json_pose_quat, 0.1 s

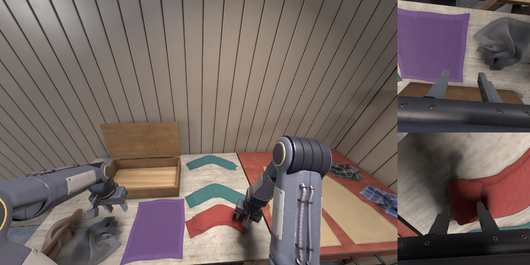R 359 -259 44, 4 6 -100, 52 85 7, 45. L 367 309 221, 0 0 -100, 1 100 0, 50. Base. Camera 61 -7 795, 83 -6 -56, -8 -100 0
{"right": {"position": [0.359, -0.259, 0.044], "rotation": [0.013, 0.271, 0.962, 0.032], "gripper": 0.045}, "left": {"position": [0.367, 0.309, 0.221], "rotation": [0.000, 0.004, 1.000, 0.001], "gripper": 0.050}, "base": [0.000, 0.000, 0.000]}

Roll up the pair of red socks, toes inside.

{"right": {"position": [0.356, -0.263, 0.042], "rotation": [0.015, 0.270, 0.962, 0.041], "gripper": 0.042}, "left": {"position": [0.367, 0.310, 0.221]}}
